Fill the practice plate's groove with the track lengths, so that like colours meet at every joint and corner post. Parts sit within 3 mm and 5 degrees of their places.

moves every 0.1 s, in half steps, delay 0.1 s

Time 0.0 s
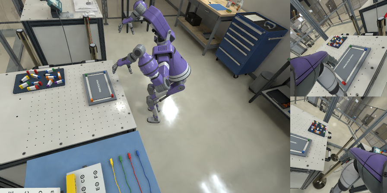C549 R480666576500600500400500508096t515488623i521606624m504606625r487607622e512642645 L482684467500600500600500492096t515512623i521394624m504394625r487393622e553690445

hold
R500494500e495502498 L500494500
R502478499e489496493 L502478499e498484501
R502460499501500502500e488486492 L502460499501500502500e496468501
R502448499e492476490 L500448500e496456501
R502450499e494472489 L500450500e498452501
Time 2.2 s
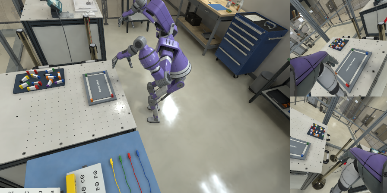C549 R480653576500600500400500508096t515488623i524605624m506606625r490541575e509635643 L482670467500600500600500492096t515512623i521394624m504394625r487393622e552677446

Rr500500495
B504500506
B511500516
B519501530
B527501542
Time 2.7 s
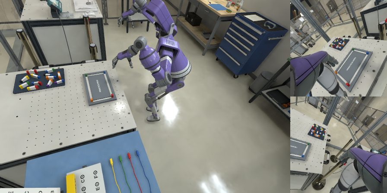C549 R479652574500600500400500506096t515488623i524605624m506606625r490540566e505635641 L483670465500600500600500494096t515512623i521394624m504394625r487393622e553677445

B534502553
B541502564
B546503571
B549504576
B551504580
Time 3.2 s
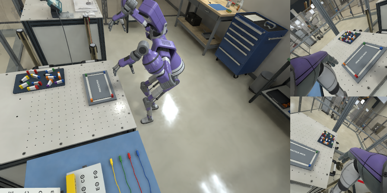C549 R462652553500600500401500486096t515488623i524605624m506606625r490540566e475635624 L487670447500600500599500513096t515512623i521394624m504394625r487393622e560677441

B551504581
B550504578
B548504574
B544503568
B539503562
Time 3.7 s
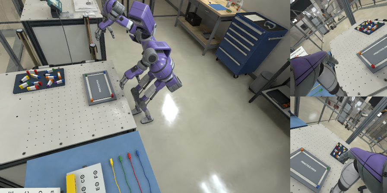C549 R445653517500600500409500459096t515488623i524605624m506606625r490540566e438635589 L499670422500600500591500541096t515512623i521394624m504394625r487393622e571677437

B532502551
B525501540
B518500527
B510500515
hold
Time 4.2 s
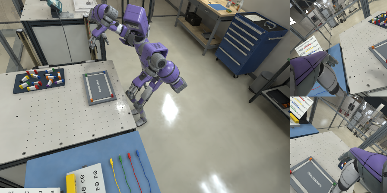C549 R440653493500600500417500444096t515488623i524605624m506606625r490540566e421635563 L510670409500600500583500556096t515512623i521394624m504394625r487393622e578677436

hold
hold
hold
hold
R482514505499502503500t500503501i500494501m500497500e493502520
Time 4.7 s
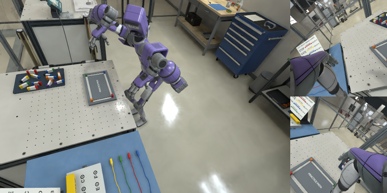C549 R441652492500600500418500443096t515488623i524605624m506606625r490540566e420635562 L511670409500600500583500557096t515512623i521394624m504394625r487393622e578677436

R466528513t500509501i500488501m500491500e488500541
R444544521498504505500t500512501i500486501m500488500e484502564
R430552524496506506500t500512500i500488500m500488500e476518567
R420562526494506507500t500511500i500489500m500488500e468540563
R416566528494506507500t500513500i500489500m500488500
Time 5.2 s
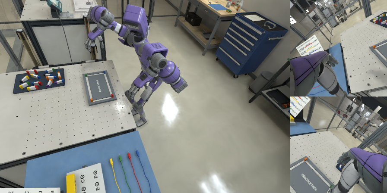C549 R430661495497600498416496446078t515500624i524590626m506594625r490540566e417636572 L511670409500600500583500556096t515512623i521394624m504394625r487393622e578677436

R415566530495506508500t500514500i500489500m500488500
R415566530497506508500t500512500i500488500m500488500
R415566530497508508500t500510500i500488500m500488500
R416566528495508508500t500509500i500487500m500488500
R416566528495506508500t500509500i500494500m500488500
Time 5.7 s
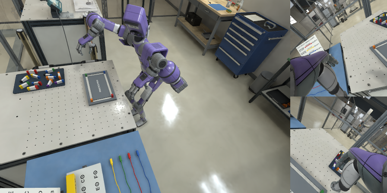C549 R408678503490599494414489451041t515518624i524572626m506576625r490540566e410650587 L511670409500600500582500557096t515512623i521394624m504394625r487393622e578677436

R414568528495506508500t500510500i500494500m500495500
R417566529495506510500t500503500m500495500
R417568529495508510500t500504500
R415566530497508508500t500502499i500498499m500498499
R416566528497506508500t500508498i499496498m500496498r500500498
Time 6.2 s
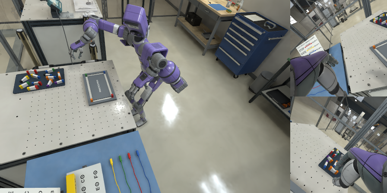C549 R386695510482598491412480456021t515528624i524563626m506564626r490540566e409663600 L511670409500600500582500557096t515512623i521394624m504394625r487393622e578677436

R416566528495506510500t500501500i500500499m500499500r500500499e505532530
R416568528495506510500t500504500i500499500m500498500
R417564529495506508500t501507498i500497499m500497499r500501498
R417564529497506508500t501510497i499495499m500495498r500500497
R420556526497508508500t500497501i500503501m500502501r500500502
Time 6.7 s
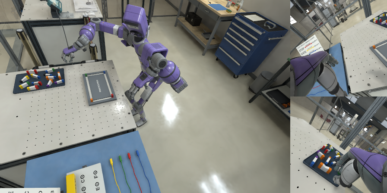C549 R364712517475596489412472462011t515534623i524560624m506561624r490540565e410672607 L511670409500600500582500557096t515512623i521394624m504394625r487393622e578677436

R426546524495506508500
R444540517497504508500r500500503
R466536511
R486522503499502503500
hold
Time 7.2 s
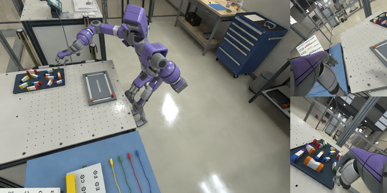C549 R348724522469594488412467466016t515532624i524563625m506563625r490540566e410678607 L510670409500600500582500557096t515512623i521394624m504394625r487393622e578677436

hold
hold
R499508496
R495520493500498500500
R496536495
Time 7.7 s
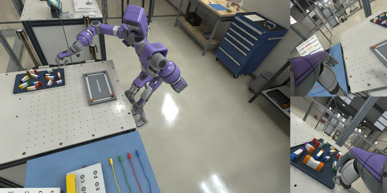C549 R347726522468594488412466467016t515531624i524563625m506563625r490540566e410679607 L511670409500600500582500557096t515512623i521394624m504394625r487393622e578677436

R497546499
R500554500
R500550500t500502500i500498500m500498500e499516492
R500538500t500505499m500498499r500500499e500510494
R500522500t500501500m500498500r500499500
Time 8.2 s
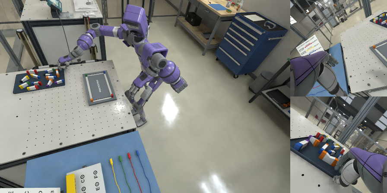C549 R346738522468594488412466466015t515532624i524562625m506562625r490540566e410683605 L510670409500600500582500557096t515512623i521394624m504394625r487393622e578677436

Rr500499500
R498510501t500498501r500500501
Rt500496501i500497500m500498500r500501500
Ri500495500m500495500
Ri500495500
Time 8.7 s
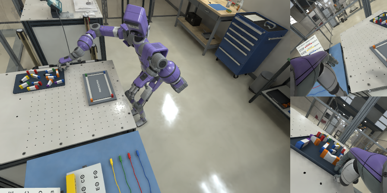C549 R347739522468594488412466466009t515536624i524560626m506560625r490540566e410684605 L511670409500600500582500557096t515512623i521394624m504394625r487393622e578677436

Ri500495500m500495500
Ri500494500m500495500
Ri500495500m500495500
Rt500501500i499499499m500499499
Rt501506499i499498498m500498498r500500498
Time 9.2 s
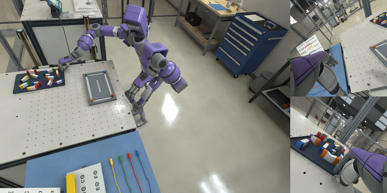C549 R346739522468594488412466466002t515535623i524552626m506552626r490541566e410684605 L511670409500600500582500557096t515512623i521394624m504394625r487393622e578677436

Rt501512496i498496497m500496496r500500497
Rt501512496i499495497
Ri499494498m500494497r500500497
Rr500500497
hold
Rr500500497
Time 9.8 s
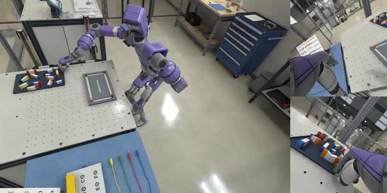C549 R347739522468594488412466466000t515538623i523552625m507552624r490541562e410684605 L511670409500600500582500557096t515512623i521394624m504394625r487393622e578677436

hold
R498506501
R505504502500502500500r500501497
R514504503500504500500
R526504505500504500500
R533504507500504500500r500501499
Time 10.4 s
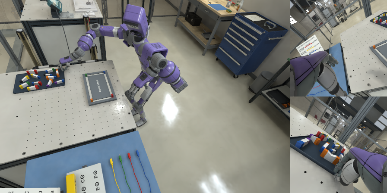C549 R347739522468594488412465468000t515539623i524552625m507552624r490542557e410684605 L510670409500600500582500557096t515512623i521394624m504394625r487393622e578677436

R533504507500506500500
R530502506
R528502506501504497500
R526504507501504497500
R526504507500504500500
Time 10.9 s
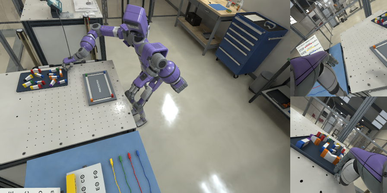C549 R355739523467594489411465471000t515539623i524552625m507552624r490542556e411684608 L510670409500600500582500557096t515512623i521394624m504394625r487393622e578677436

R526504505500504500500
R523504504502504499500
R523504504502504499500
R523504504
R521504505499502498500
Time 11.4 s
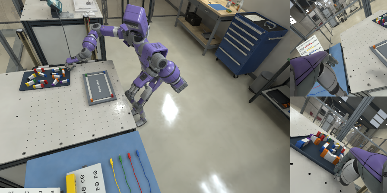C549 R360739524466594491410465474000t515539623i524552625m507552624r490542556e411685609 L510670409500600500582500557096t515512623i521394624m504394625r487393622e578677436

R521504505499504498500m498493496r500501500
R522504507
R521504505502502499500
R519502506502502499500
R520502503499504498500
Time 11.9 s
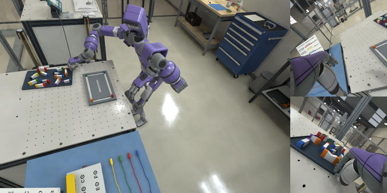C549 R365739526466594491409465476000t515539623i524552625m505552624r490543556e411685610 L510670409500600500582500557096t515512623i521394624m504394625r487393622e578677436

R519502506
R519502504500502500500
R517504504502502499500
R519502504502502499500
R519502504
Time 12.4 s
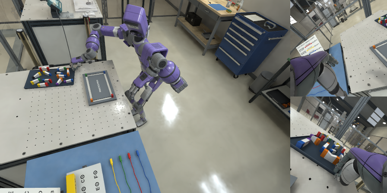C549 R369739526466594492409465479000t515539623i524552625m505552624r490543556e412686610 L510670409500600500582500557096t515512623i521394624m504394625r487393622e578677436

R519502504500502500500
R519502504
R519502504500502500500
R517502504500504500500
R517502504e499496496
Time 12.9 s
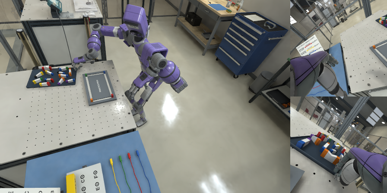C549 R374739527466594492408465480000t515539623i524552625m505552624r490543556e412686610 L510670409500600500582500557096t515512623i521394624m504394625r487393622e578677436

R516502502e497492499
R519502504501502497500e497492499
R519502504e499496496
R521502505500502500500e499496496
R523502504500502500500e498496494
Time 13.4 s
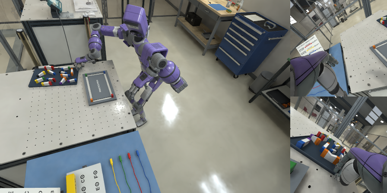C549 R378739528466594493408466482000t515539623i524552625m505552624r490543556e411685610 L510670409500600500582500557096t515512623i521394624m504394625r487393622e578677436

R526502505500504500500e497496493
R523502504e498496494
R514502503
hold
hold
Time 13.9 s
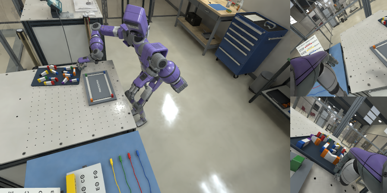C549 R383739529466594494408465484000t515539623i524552625m505552624r490543556e411684609 L511670409500600500582500557096t515512623i521394624m504394625r487393622e578677436

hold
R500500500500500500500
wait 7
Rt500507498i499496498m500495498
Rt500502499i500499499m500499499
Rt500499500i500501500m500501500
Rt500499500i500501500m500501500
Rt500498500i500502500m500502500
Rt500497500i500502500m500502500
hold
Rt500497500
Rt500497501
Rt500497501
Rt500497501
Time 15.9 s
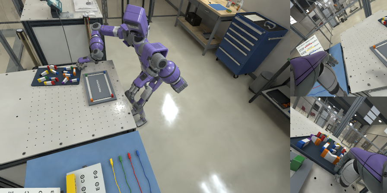C549 R383739529466594494408465484005t515536622i524556625m506556625r490543556e411684609 L511670409500600500582500557096t515512623i521394624m504394625r487393622e578677436

hold
Rt500496501
R500498500t500493501i500504500m500504500r500499501
R502482499t500485502i500511500m500511500r500498505
R502464499501500497500t500483502i500511500r500497506
R496444495502500495500t500491501m501508501r500498507
R485438484504498488500t500501500r500499505
R461454459508494469500t500505500r500500504
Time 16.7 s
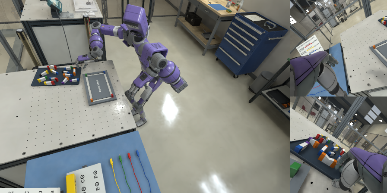C549 R383733529467594495407467484031t515520624i524567625m506566625r490540562e411681610 L511670409500600500582500557096t515512623i521394624m504394625r487393622e578677436

R445480440508490454500
R447498439507490457500
R465510458506494470500t500501500
R481508477502496484500
hold
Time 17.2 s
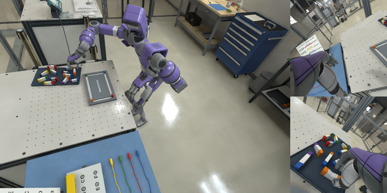C549 R373728517498600500403498477027t515525624i524567625m506568625r490540566e408676599 L510670409500600500582500557096t515512623i521394624m504394625r487393622e578677436

hold
R501502502
hold
hold
hold
